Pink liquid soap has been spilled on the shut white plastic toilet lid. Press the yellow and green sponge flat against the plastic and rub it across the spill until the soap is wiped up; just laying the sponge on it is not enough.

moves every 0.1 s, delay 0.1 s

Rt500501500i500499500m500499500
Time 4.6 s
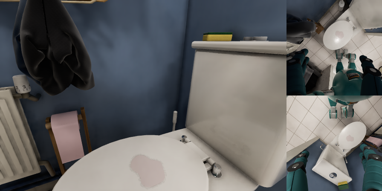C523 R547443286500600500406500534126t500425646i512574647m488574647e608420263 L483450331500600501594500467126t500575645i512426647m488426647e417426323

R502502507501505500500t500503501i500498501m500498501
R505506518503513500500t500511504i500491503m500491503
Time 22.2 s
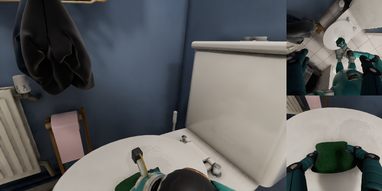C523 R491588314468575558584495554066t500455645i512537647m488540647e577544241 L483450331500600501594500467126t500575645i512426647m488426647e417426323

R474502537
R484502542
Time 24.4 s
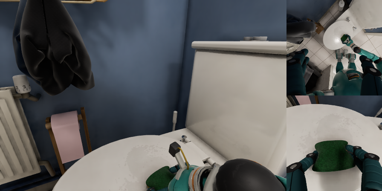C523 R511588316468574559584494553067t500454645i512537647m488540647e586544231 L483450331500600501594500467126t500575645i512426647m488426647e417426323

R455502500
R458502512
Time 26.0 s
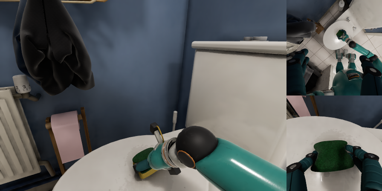C523 R503588336467574558584495554067t500453645i512536647m488537647e572544245 L483450331500600501594500467126t500575645i512426647m488426647e417426323

R502503499
hold
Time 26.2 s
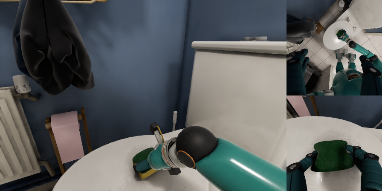C523 R503588336467574558584495554067t500453645i512536647m488537647e572544245 L483450331500600501594500467126t500575645i512426647m488426647e417426323

hold
R501498501500500500500
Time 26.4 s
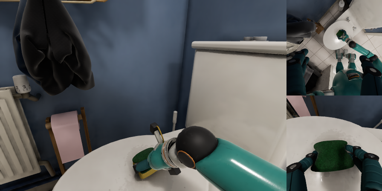C523 R503588336467574559584495554067t500453645i512536647m488537647e572544245 L483450331500600501594500467126t500575645i512426647m488426647e417426323

R504488503
R508475505499500500500
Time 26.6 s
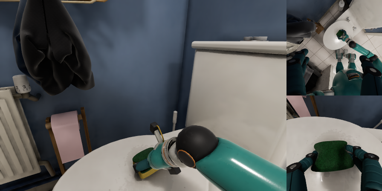C523 R503587336467574559584495554067t500453645i512536647m488538647e572544245 L483450331500600501594500467126t500575645i512426647m488426647e417426323

R510461508
R511452511e512489518
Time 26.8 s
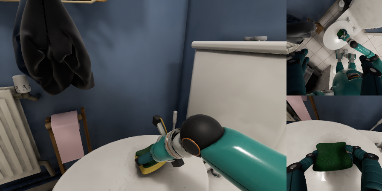C523 R505580337467575558584496554066t500453645i512535647m488538647e573543246 L483450331500600500594500467126t500575645i512426647m488426647e417426323

R512449513500501500500e511486522
R513449515500502499500e508485523
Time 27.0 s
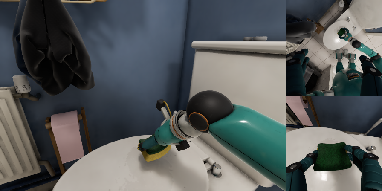C523 R508569340467574558584495554065t500454646i512534647m488538647e576541250 L483450331500600501594500467126t500575645i512426647m488426647e417426323

R515451516499503500500e506484524
R517452517499503500500e505483525
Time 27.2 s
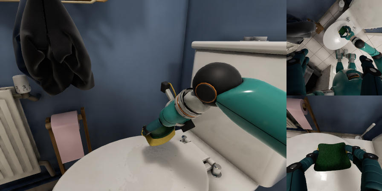C523 R512556344469575559586495552065t500454646i512534647m488538647e578536257 L483450331500600501594500467126t500575645i512426647m488426647e417426323

R518453519499504500500e505481526
R519453520499505499500e504479527
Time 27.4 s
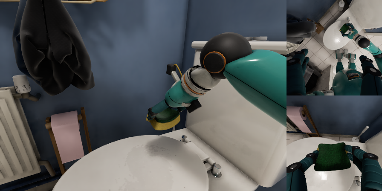C523 R515548347470575559586496550065t500454646i512534647m488538647e579534260 L483450331500600500594500467126t500575645i512426647m488426647e417426323

R520454520499505499500e503477527
R519454520499505500500e502475526
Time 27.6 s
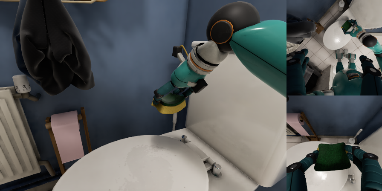C523 R519538351472576559588495547065t500454646i512534647m488538647e580529266 L483450331500600501594500467126t500575645i512426647m488426647e417426323

R519454520499505500500e502473525
R519454520499505500500e502471525
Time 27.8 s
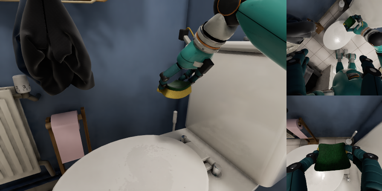C523 R523528356475576560590496544065t500454646i512534647m488538647e580524272 L483449331500600501594500467126t500575645i512426647m488426647e417426323

R520455520499505499500
R520454521500505499500
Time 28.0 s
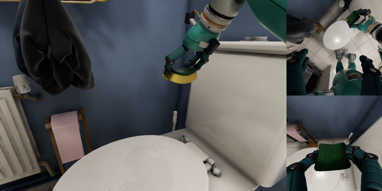C523 R527518360477577560591496540065t500454646i512534647m488538647e581518277 L483450331500600501594500467126t500575645i512426647m488426647e417426323

R521455522500506500500
R523457523500507500500
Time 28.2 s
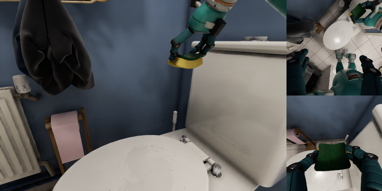C523 R532508365480577561593496537065t500454646i512534647m488538647e581511282 L483450331500600501594500467126t500575645i512426647m488426647e417426323

R525460525500508499500
R527464527500509499500
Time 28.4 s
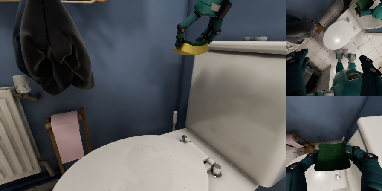C523 R538497371484577561595495530065t500454646i512534647m488538647e580500288 L483450331500600501594500467126t500575645i512426647m488426647e417426323

R530469530500510500500
R533475533500511500500
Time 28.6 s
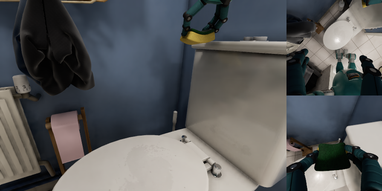C523 R545490378489578562597496523065t500454646i512534647m488538647e580493292 L483450331500600501594500467126t500575645i512426647m488426647e417426323

R534483535501513499500e500467510
R536490536502514499500
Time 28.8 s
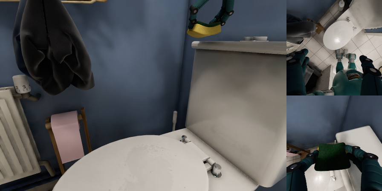C523 R550487384493578562598496517065t500454646i512534647m488538647e580489293 L483450331500600501594500467126t500575645i512426647m488426647e417426323

R537496537502514500500
R537500537503514500500
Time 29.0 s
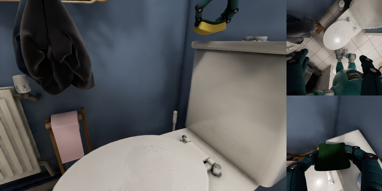C523 R559485392500577564600495506065t500454646i512534647m488538647e579482295 L483450331500600501594500467126t500575645i512426647m488426647e417426323

R533506535503513499500
R527512530503511499500
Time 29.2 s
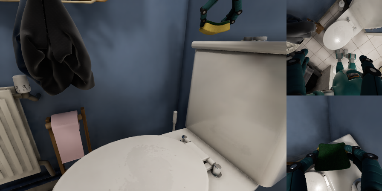C523 R568486402508576564600496494065t500454646i512534647m488538647e575473297 L483450331500600501594500467126t500575645i512426647m488426647e417426323

R516518521502507499500
R508521512
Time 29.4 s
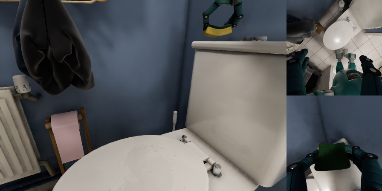C523 R572489406511575565599495488065t500454646i512534647m488538647e572469298 L483450331500600501594500467126t500575645i512426647m488426647e417426323

R502519507
R501514504501500500500
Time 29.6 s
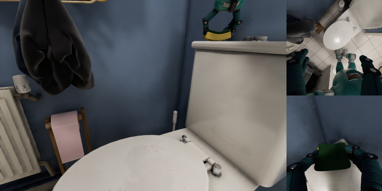C523 R573492408512575565599495487065t500454646i512534647m488538647e571469298 L483450331500600501594500467126t500575645i512426647m488426647e417426323

R500509502
hold
